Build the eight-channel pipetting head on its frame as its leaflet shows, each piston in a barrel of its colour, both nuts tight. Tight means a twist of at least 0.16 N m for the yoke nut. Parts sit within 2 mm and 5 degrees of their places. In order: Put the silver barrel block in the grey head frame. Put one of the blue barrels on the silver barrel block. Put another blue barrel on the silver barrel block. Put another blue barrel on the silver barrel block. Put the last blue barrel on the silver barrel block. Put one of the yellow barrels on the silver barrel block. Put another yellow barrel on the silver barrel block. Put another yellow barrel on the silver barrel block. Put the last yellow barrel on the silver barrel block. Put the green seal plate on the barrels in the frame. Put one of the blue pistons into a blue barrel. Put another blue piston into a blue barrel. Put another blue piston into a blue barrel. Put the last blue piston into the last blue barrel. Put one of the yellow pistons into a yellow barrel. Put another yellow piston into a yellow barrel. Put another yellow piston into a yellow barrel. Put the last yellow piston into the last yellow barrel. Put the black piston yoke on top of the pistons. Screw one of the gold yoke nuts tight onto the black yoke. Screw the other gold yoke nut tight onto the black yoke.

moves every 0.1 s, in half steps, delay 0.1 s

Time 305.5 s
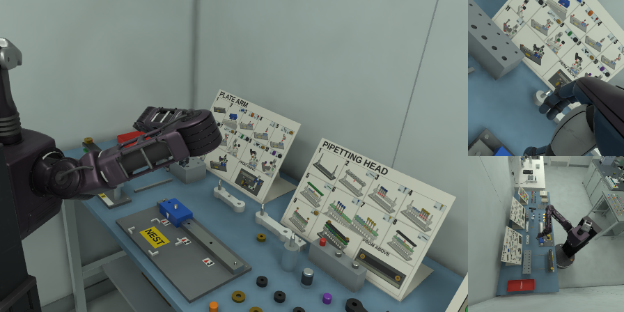C526 R463652541499600499566501575042t512512604i520566605m506567605r491534555l482533550e484594467

R602528482502468498500e516618417
R602528480502468498500e504594428
R602530476500466498500
R599530470500466498500
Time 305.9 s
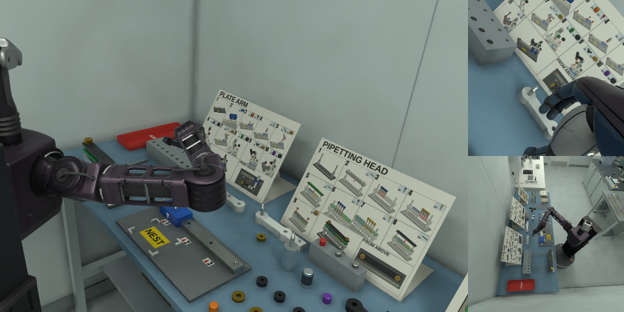C526 R484658537499600500549501587042t512512604i520566605m506567605r491534555l482533550e488617451

R592528464500466498500
R586530460500466498500e493526467
R581528457500464498500e493516475
R575530454500464498500e496508483
